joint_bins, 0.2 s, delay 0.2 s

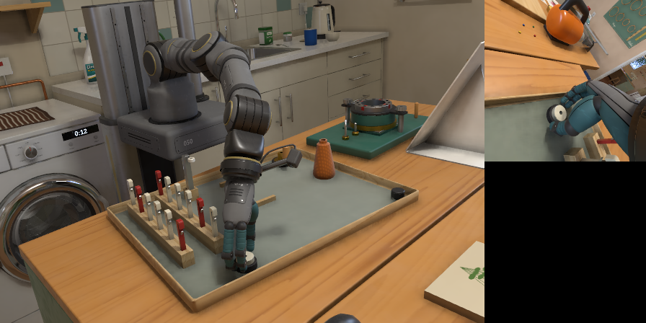R joints 1 80 -54 41 33 43 37, 649 -270 887, 0 0 -100, 50 -87 0, 40, tips 12 13 104, 18 66 105, 3 65 106. Torso joints 588. Base. Camera 1102 -629 1264, -72 59 -36, 66 75 -9

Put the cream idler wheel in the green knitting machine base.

128 128 128 128 128 128 128 90 128 130 128 128 127 128 128 126 128 128 128 128 128
